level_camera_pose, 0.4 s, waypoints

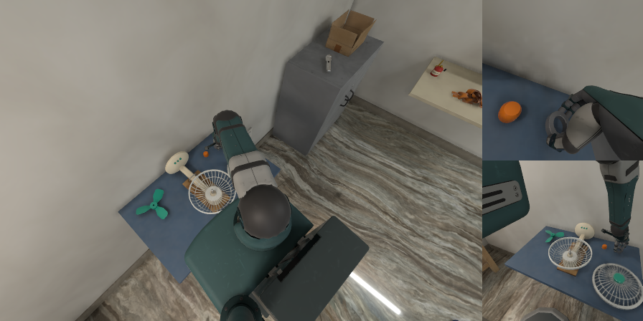R -144 1056 731, 0 100 0, -29 0 96, 44, tips 15 18 124, 21 77 125, 3 77 125. Base. Camera 1097, 0 86 51, 100 0 0
R464764433500600500471500596044t500500500i500500500m500500500 B500500500

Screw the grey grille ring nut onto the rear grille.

R464739399500600500464500593029t502530491i499479495m501488497
